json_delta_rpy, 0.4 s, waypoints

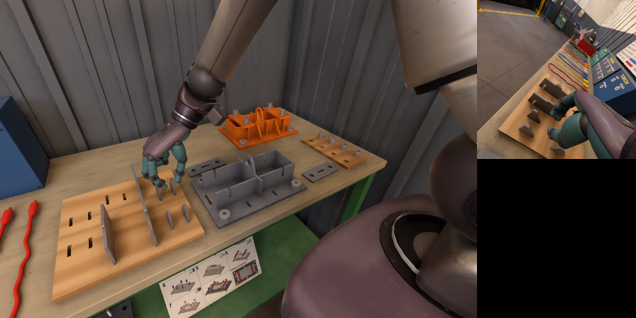R 473 214 111, -1 1 -100, -1 100 1, 18, tips 15 31 124, 24 63 125, 7 63 125, -10 40 66, -21 39 60. Base. Camera 60 273 434, 71 -42 -56, -50 -87 1

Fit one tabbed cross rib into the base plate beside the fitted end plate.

{"arm": {"position": {"x": -7.5, "y": 152.2, "z": -14.5}, "rotation": {"roll": -0.7, "pitch": -0.2, "yaw": -0.4}, "grip": 0.19, "thumb": {"thumb_x": 0.0, "thumb_y": -0.5, "thumb_z": 0.0}, "index": {"index_x": 0.0, "index_y": -0.3, "index_z": 0.0}, "middle": {"middle_x": 0.0, "middle_y": -0.2, "middle_z": 0.0}, "ring": {"ring_x": 0.0, "ring_y": -0.1, "ring_z": 0.0}, "little": {"little_x": 0.1, "little_y": -0.3, "little_z": 0.1}}, "base": {"forward": 0.0, "left": -0.1, "turn_left": 0.0}}
